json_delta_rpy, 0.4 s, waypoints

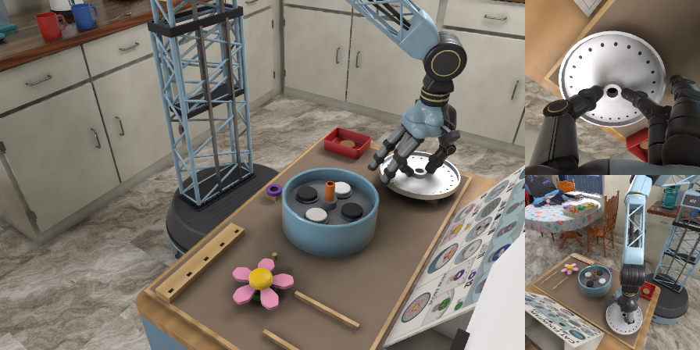R 828 -78 60, 0 0 -100, -59 -81 0, 30, tips 0 -28 176, 30 102 173, 0 25 178, -30 108 170. Camera 1179 -950 666, -59 57 -58, 71 70 -4

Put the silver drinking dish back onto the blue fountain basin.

{"arm": {"position": {"x": 0.7, "y": -1.6, "z": 6.4}, "rotation": {"roll": -0.1, "pitch": -0.1, "yaw": 0.5}, "grip": 0.10, "thumb": {"thumb_x": 0.0, "thumb_y": 3.8, "thumb_z": -1.5}, "index": {"index_x": 0.0, "index_y": -2.0, "index_z": 0.9}, "middle": {"middle_x": 0.0, "middle_y": -6.8, "middle_z": -1.9}, "ring": {"ring_x": 0.0, "ring_y": -4.0, "ring_z": 2.5}}}
